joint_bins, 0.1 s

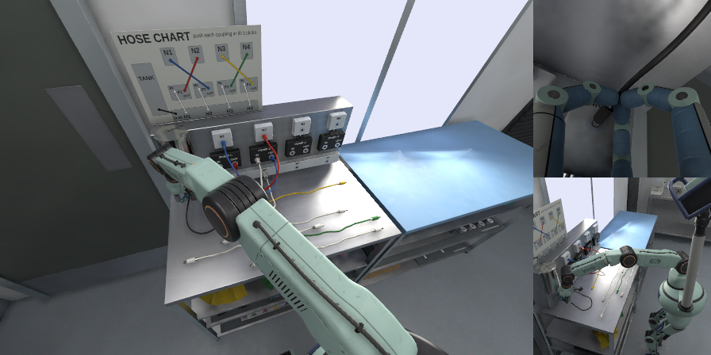R joints -31 65 37 -13 60 -54, 649 362 61, 26 -1 -97, -1 100 -1, 1, tips 0 -13 133, 7 3 133, -5 2 134. Torso joints 291. Base. Head -15 45. Camera 48 189 696, 68 -18 -71, -26 -97 0

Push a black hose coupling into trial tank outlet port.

128 130 123 128 131 127 0 128 128 128 128 128 128 128 128 128 128 128 128 128 128 128
